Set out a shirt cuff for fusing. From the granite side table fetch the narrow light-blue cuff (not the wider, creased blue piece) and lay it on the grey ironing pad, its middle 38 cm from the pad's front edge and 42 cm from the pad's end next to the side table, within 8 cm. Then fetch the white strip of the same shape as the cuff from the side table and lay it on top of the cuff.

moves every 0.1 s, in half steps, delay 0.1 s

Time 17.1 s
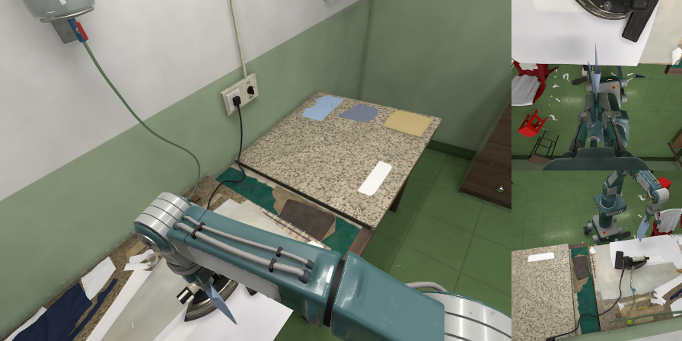C542 R454617305500600500560500580002

hold
hold
B505500502
B516499507
B531498513
B545497518
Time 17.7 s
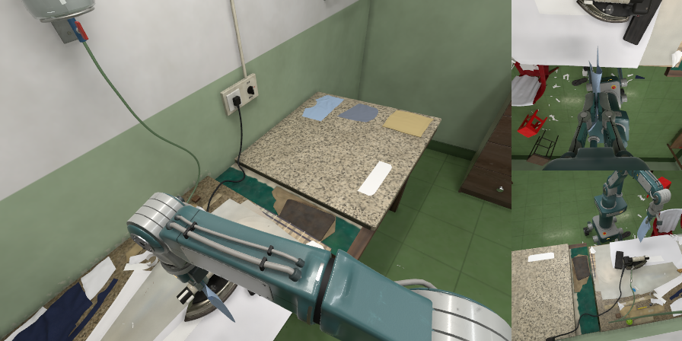C542 R449617305500600500558500581002

B554496522
B559495525
B559495526
B556496524
B549497521
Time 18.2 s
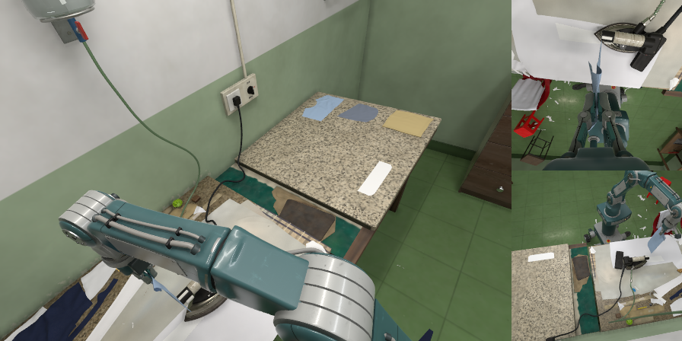C542 R419617310500600500551500586002

B539498517
B525498511
B511499505
hold
hold
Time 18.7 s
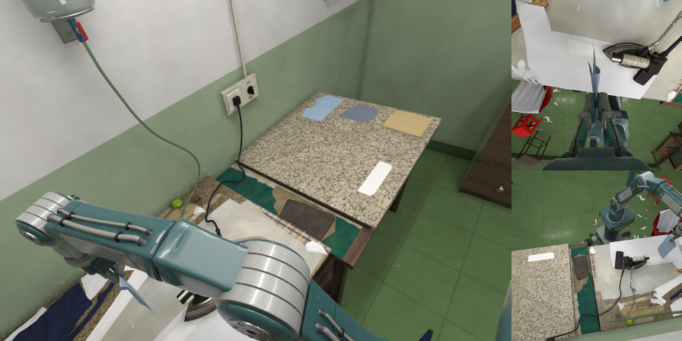C542 R404617311500600500547500588002

hold
hold
hold
hold
hold
